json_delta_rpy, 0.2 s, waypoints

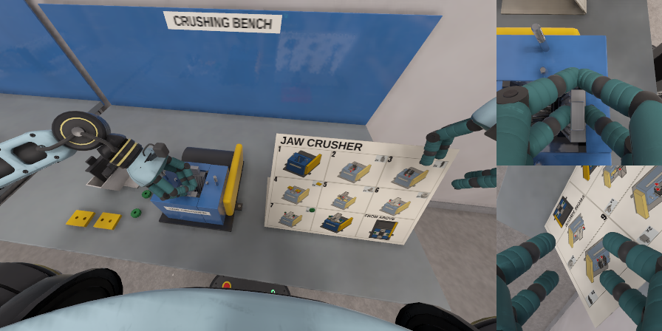R 332 -331 314, 0 -1 -100, 87 49 0, 36, tips 19 -26 131, 19 26 131, -19 26 131, -19 -26 131. L 324 179 177, -3 -64 -77, -100 5 1, 0, tips 18 4 128, 19 -5 130, -19 -12 130, -19 9 131. Camera 127 7 546, 60 5 -80, 9 -100 0

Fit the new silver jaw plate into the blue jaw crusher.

{"right": {"position": {"x": 0.3, "y": -0.1, "z": 0.4}, "thumb": {"thumb_x": 0.0, "thumb_y": 0.0, "thumb_z": 0.7}, "index": {"index_x": 0.0, "index_y": -0.1, "index_z": 0.0}, "middle": {"middle_x": 0.0, "middle_y": 0.3, "middle_z": 0.1}, "ring": {"ring_x": 0.0, "ring_y": 0.5, "ring_z": 0.2}}, "left": {"position": {"x": 0.2, "y": 1.4, "z": -2.6}, "rotation": {"roll": -0.1, "pitch": -0.2, "yaw": 0.5}, "thumb": {"thumb_x": -0.1, "thumb_y": -25.9, "thumb_z": -19.7}, "index": {"index_x": 0.0, "index_y": 40.2, "index_z": -37.4}, "middle": {"middle_x": 0.0, "middle_y": 42.2, "middle_z": -35.5}, "ring": {"ring_x": 0.0, "ring_y": -43.2, "ring_z": -38.6}}}
